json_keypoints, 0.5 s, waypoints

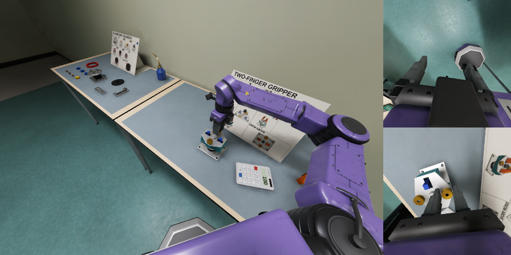R 473 -241 914, -1 0 -100, 51 -86 -1, 31. L 401 481 1073, 0 0 -100, 0 -100 0, 94. Base. Head -15 48. Camera 129 -19 1363, 64 -17 -74, -26 -97 0
{"right": {"points": [474.4, -241.0, 1034.5, 460.7, -219.1, 914.6, 486.3, -262.7, 914.4]}, "left": {"points": [401.0, 482.0, 1192.9, 400.7, 424.5, 1073.1, 400.7, 538.5, 1072.6]}, "base": [0.0, 0.0, 0.000], "head": [-0.262, 0.838]}

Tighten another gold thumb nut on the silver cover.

{"right": {"points": [471.5, -241.8, 1036.3, 446.2, -245.8, 916.4, 496.2, -238.8, 916.3]}, "left": {"points": [398.6, 481.2, 1194.4, 398.6, 423.7, 1074.6, 398.7, 537.7, 1074.2]}, "base": [-0.2, 0.0, -0.001]}
